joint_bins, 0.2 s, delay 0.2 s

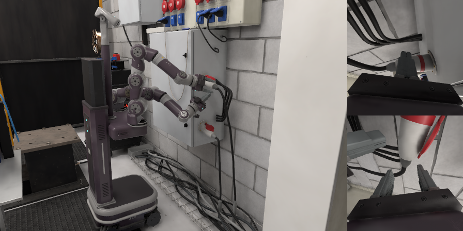R joints 36 1 -7 134 -55 -32 123, 509 -373 1003, 94 -15 -32, 34 11 94, 56. L joints -63 73 2 48 50 -89 -77, 535 -307 938, 87 2 50, -25 88 40, 0. Torso joints 476. Camera -475 -1574 1271, 49 83 -28, 86 -51 -2

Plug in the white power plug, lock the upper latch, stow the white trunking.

156 125 133 136 122 107 97 152 128 128 128 128 128 128 128 14 128
